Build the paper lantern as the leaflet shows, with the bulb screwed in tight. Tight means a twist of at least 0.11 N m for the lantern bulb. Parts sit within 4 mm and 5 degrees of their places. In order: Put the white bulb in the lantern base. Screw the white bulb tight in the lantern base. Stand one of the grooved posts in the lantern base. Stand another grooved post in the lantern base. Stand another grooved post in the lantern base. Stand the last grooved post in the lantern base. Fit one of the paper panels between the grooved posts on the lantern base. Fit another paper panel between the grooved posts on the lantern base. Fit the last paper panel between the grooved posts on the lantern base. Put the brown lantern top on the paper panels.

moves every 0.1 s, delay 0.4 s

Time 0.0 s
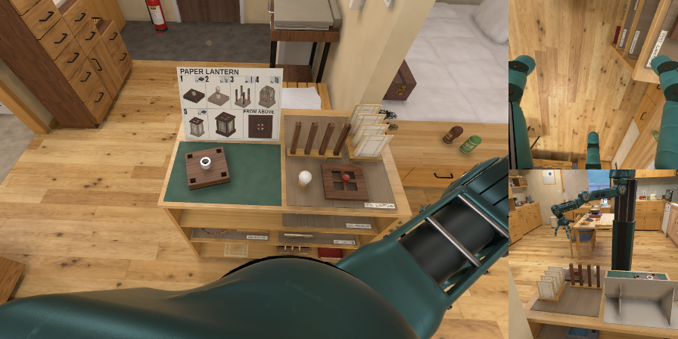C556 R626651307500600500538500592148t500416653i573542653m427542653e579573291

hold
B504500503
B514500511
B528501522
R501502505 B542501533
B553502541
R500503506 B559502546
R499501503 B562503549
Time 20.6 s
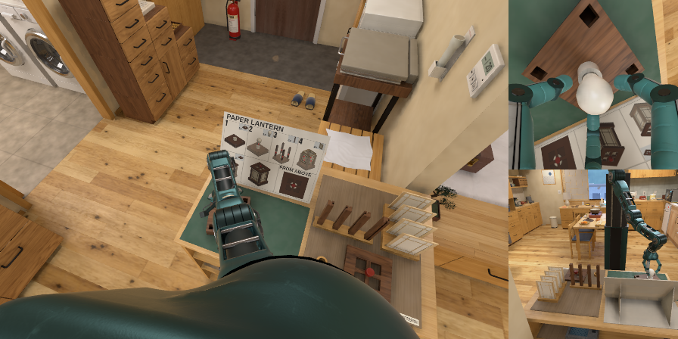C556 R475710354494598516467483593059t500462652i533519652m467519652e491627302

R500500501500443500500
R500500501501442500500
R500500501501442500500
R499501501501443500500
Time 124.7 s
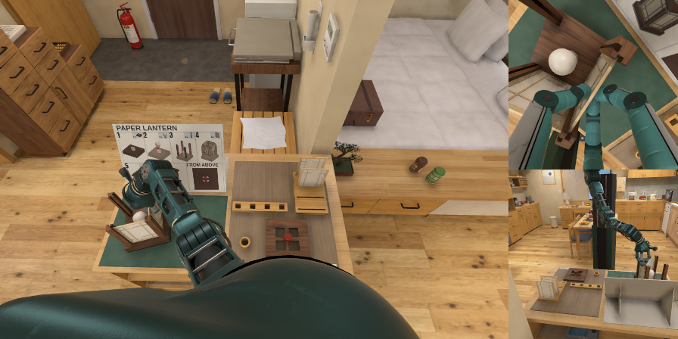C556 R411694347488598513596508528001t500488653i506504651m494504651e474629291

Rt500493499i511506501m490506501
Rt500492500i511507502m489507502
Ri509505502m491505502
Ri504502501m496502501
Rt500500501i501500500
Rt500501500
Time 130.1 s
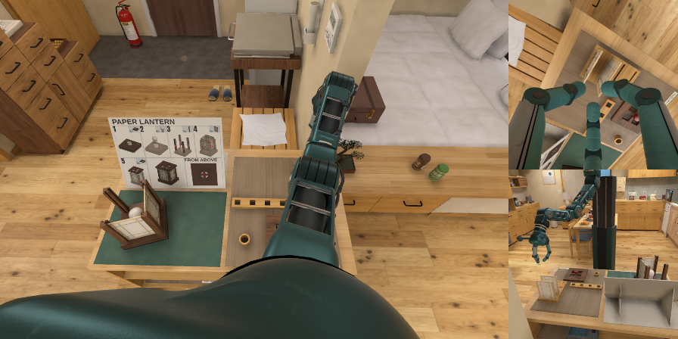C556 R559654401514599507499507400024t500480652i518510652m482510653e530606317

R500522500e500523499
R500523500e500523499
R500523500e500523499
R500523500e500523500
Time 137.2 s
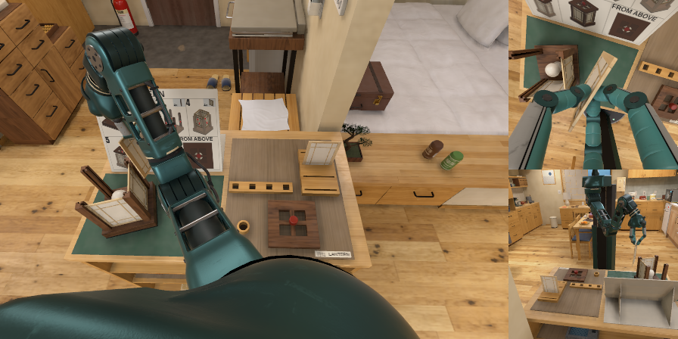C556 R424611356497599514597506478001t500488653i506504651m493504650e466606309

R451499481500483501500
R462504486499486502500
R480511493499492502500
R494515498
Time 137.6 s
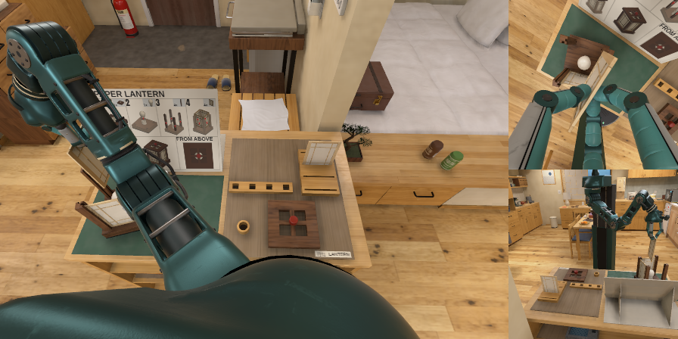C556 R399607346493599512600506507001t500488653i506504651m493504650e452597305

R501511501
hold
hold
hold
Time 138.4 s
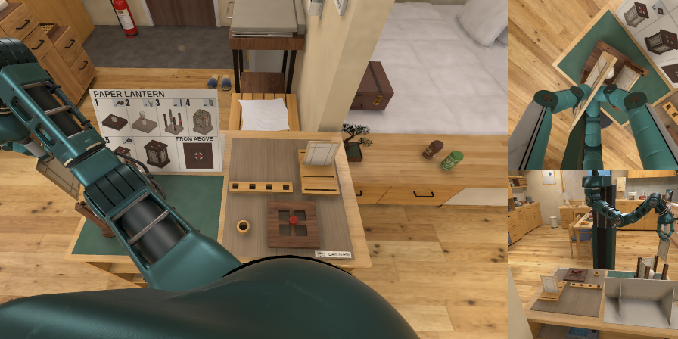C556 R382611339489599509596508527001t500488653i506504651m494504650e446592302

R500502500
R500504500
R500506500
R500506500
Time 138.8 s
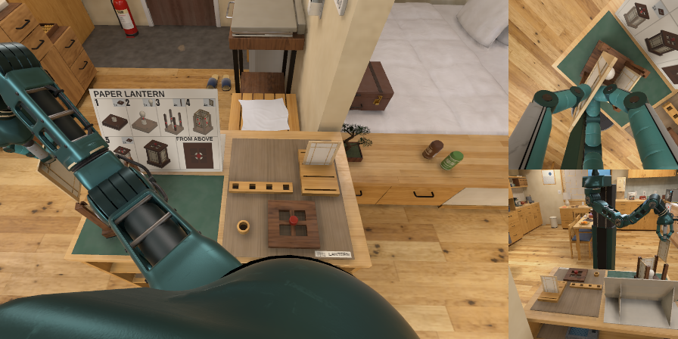C556 R382612339488599510596509527001t500488653i506504651m494504650e447594301

hold
R500501499
hold
hold
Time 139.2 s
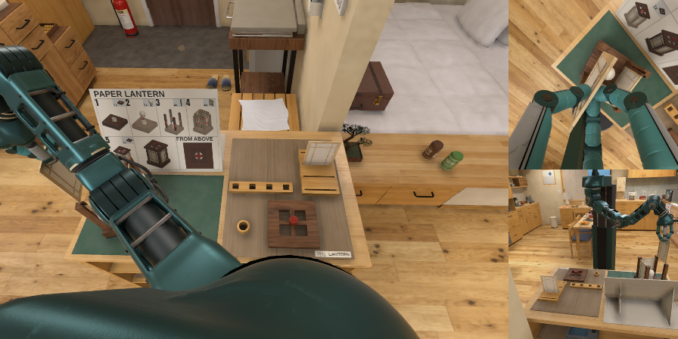C556 R382614339488599510596509527001t500488653i506504651m494504650e447595301

hold
R501504500
R500509501i491494494m508494495
R500514501
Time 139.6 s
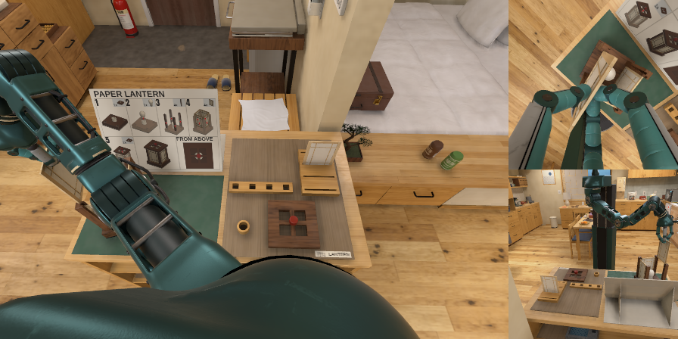C556 R382615339488599510596509527001t500488653i506504651m494504650e447596301

R500518500
R500526500
R500533500
R500537500
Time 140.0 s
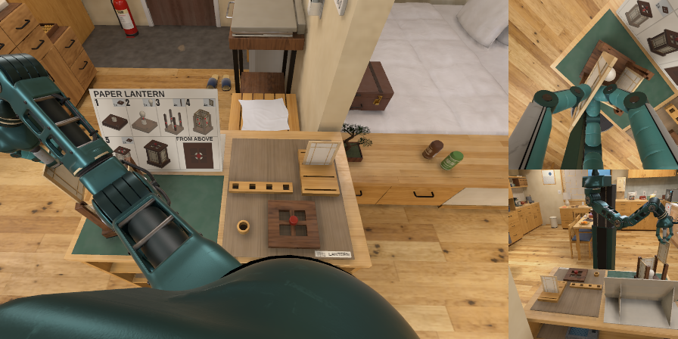C556 R382618339488599510596509527001t500488653i506504651m494504650e447597300

R500538500
R500537500
R500536500
R501534500
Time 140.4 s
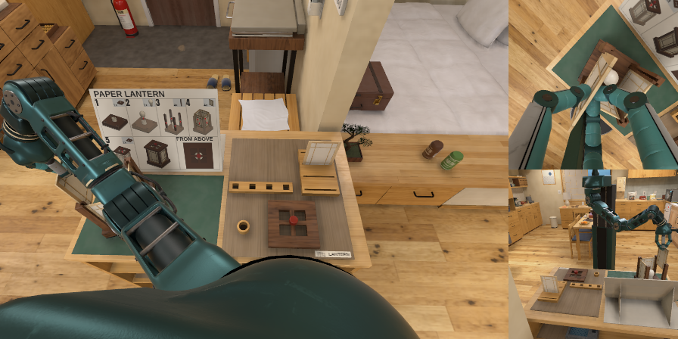C556 R382629339488599510596509527001t500488653i506504651m494504650e449602299

R501529499t500511494i492494494m508494495
R500521500i492494494m508494495
R500514500i492494494m508494495
R500507500i492494494m508494495
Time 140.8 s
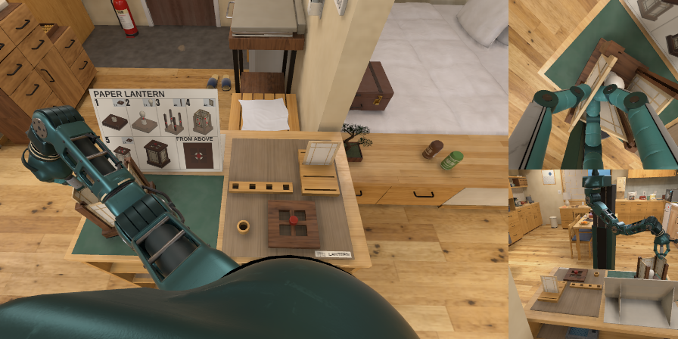C556 R382643339488599510596509527001t500488653i506504651m494504650e452609296

Ri492494494m508494495
Ri492494495m508494496
Ri492494495m507494496
Ri491495495m509495495
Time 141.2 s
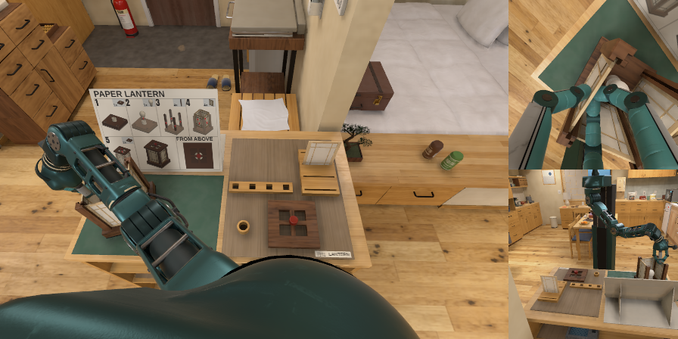C556 R382653339488599510596509527001t500488653i506504651m494504650e454612295

hold
Rt500510495
Rt500506497i496497497m504498497
Rt500498499i504503500m495503500
Rt500493500i510506502m489506502
Rt500492500i511506502m489507502
Rm492505502
Rt500498500m497502501
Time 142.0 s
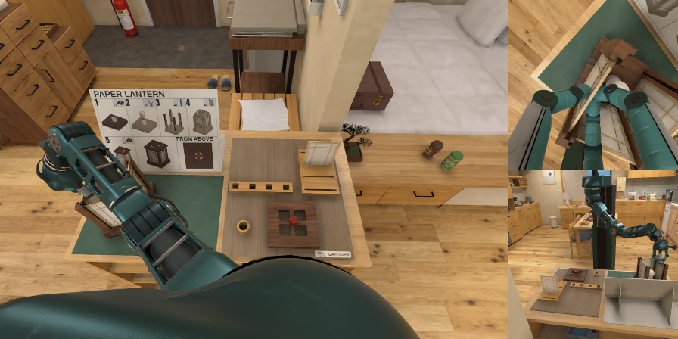C556 R382654339488599510596509527002t500487653i507504651m493504650e454612295

hold
hold
hold
R500489500
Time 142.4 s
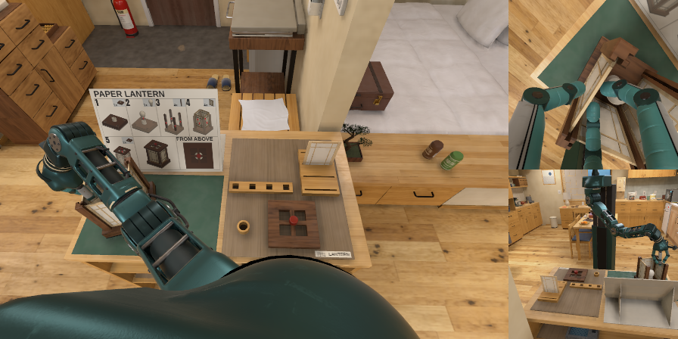C556 R382654339488599510596509527024t500479652i517510652m482510652e454612295

R502479501
R512472504499504501500
R526473507496508500500
R542480512494513500500
R553489517493516499500
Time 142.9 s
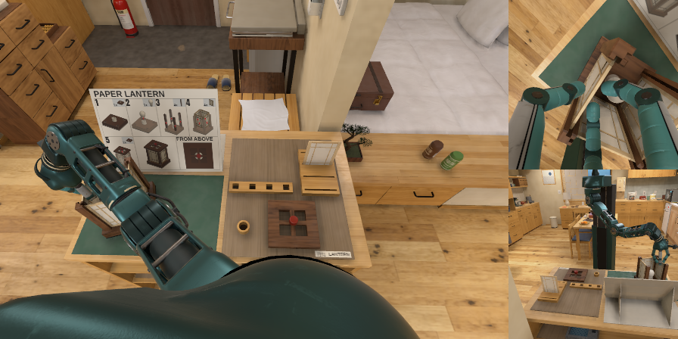C556 R382651339488599510596509527025t500479652i518510653m482510653e454612295

R560496519493518499500
R560497520494519498500
R561500519495519497500
R561501519496519497500
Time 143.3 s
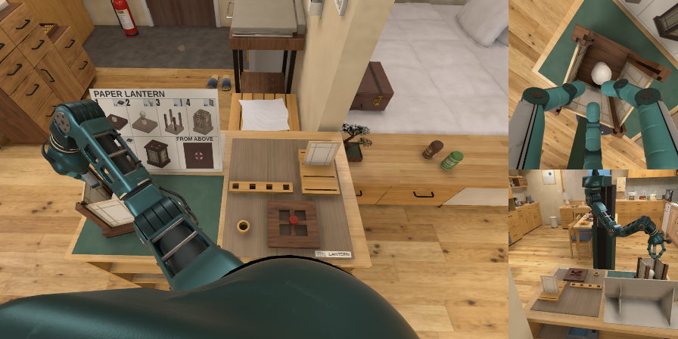C556 R395641343488599506599511513025t500479652i518510653m482510653e458613297

R560503518497518497500
R560504518498518496500
R561504518498518496500
R561504517498518497500
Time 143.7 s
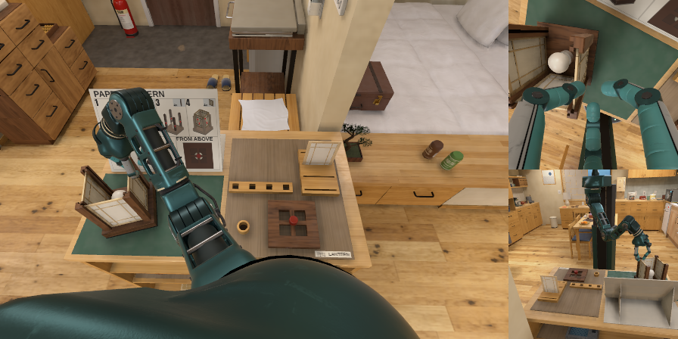C556 R421641351492600501599508485025t500479652i518510653m482510653e471620301

R561504517499518498500
R560504517499518498500
R560503517500518498500
R560502517500518499500
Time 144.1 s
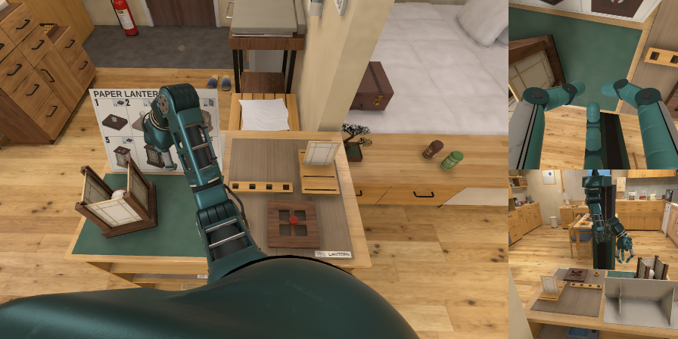C556 R447642359496600499591504459025t500479652i518510653m482510653e483624303

R560502517501518499500
R560503517501518499500
R561503516501518500500
R561502516501518500500
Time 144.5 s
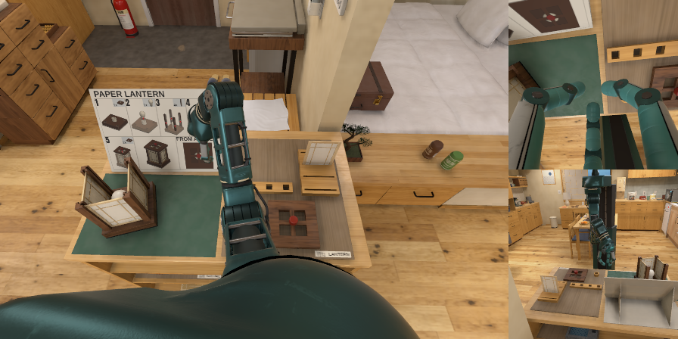C556 R472643366497600499577502436025t500479652i518510653m482510653e495626304

R561502516502519500500
R561503516502519500500
R561504515502518500500
R561505514502518500500
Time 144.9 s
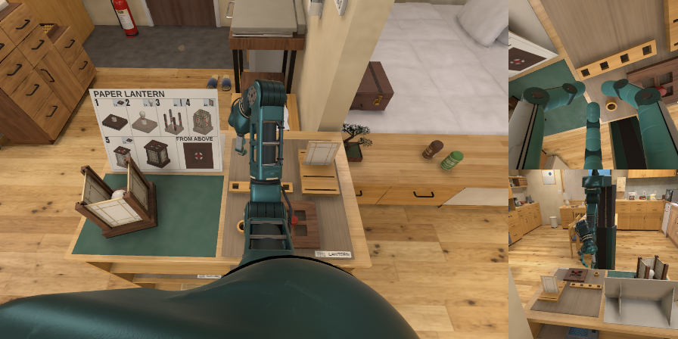C556 R498645374497600501558503418025t500479652i518510653m482510653e506626305

R560506513502518500500
R559507513502518499500
R559509512502518499500
R555512510502516499500
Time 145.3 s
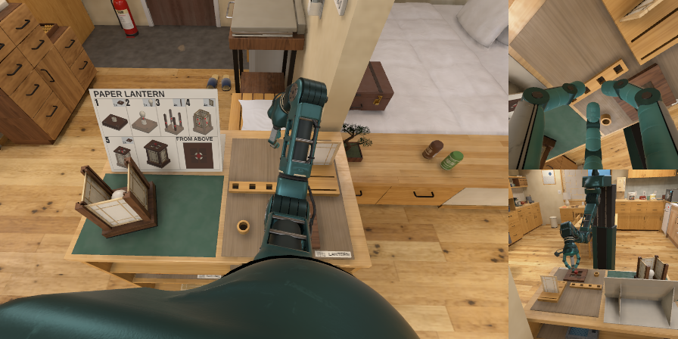C556 R524646380497600504533505406025t500479652i518510653m482510653e518624306

R542516507501512499500
R525520504501507499500
R511522502501503499500
R503521500500501499500
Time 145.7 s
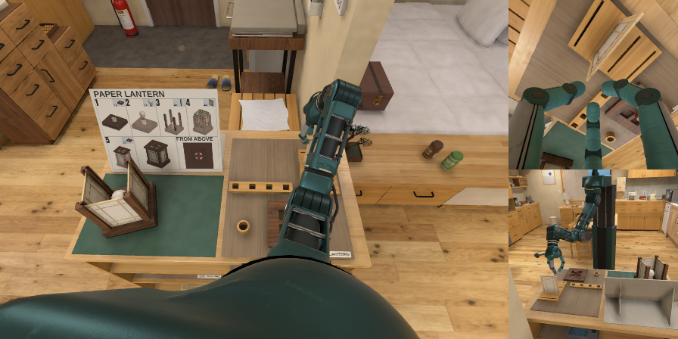C556 R549650386498600506508506401025t500479652i518510653m482510653e528619308

R499513500
R499505500
hold
hold
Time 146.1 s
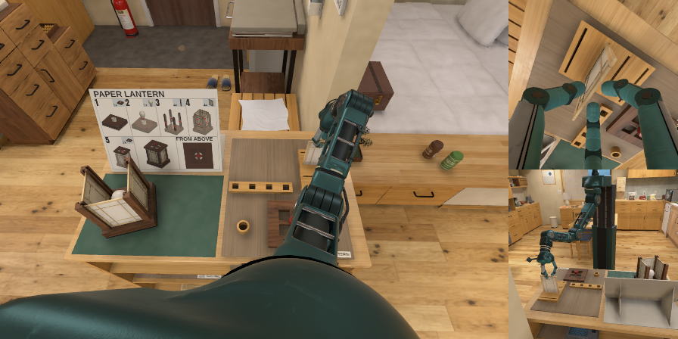C556 R559658387499600507498507400025t500479652i518510653m482510653e533617307

Rt500503500i497498500m503498500
R500499500t500505500i495497500m505497500
Rt500505500
R500499500t500505500i495497500m505497500
Rt500505500i495497500m505497500
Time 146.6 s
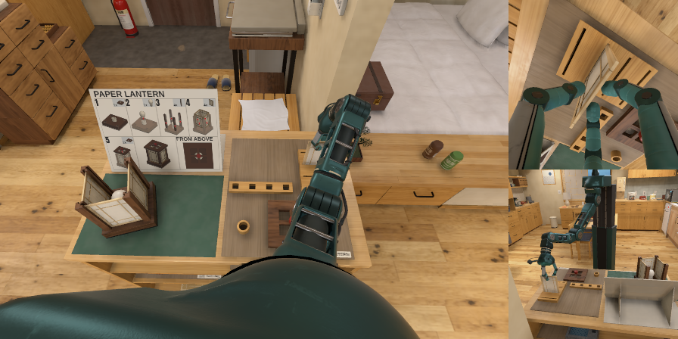C556 R559660387500600507498507400025t500479652i518510653m482510653e532618307

Rt500505500i495497500m505497500
Rt500505500i495497500m505497500
Rt500500499i494497499m501499499
Rt500503499i497498499m503498499
